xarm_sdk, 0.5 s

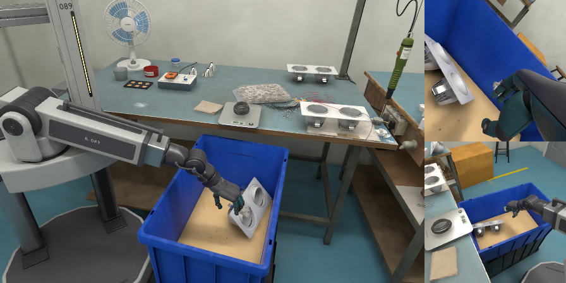R 398 495 612, 1 0 -100, 61 80 0, 42, tips 15 19 122, 21 76 123, 4 75 123, -13 76 119, -28 78 107. Camera 1016 22 1387, -71 46 -54, 54 84 1
arm.set_servo_cartesian([397.7, 494.7, 612.2, 179.8, 0.3, 142.7])
arm.set_gripper_position(381)
arm.move_thumb(15.0, 18.8, 122.2)
arm.move_index(21.4, 76.1, 122.9)
arm.move_middle(4.0, 75.0, 123.3)
arm.move_ring(-12.6, 76.3, 119.4)
arm.move_little(-27.9, 77.8, 107.0)

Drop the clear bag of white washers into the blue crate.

arm.set_servo_cartesian([397.7, 494.7, 612.3, 179.7, 0.4, 142.6])
arm.set_gripper_position(382)
arm.move_thumb(15.0, 18.7, 122.2)
arm.move_index(20.2, 76.6, 122.9)
arm.move_middle(4.1, 76.1, 123.3)
arm.move_ring(-12.4, 76.8, 119.9)
arm.move_little(-27.6, 77.1, 107.1)
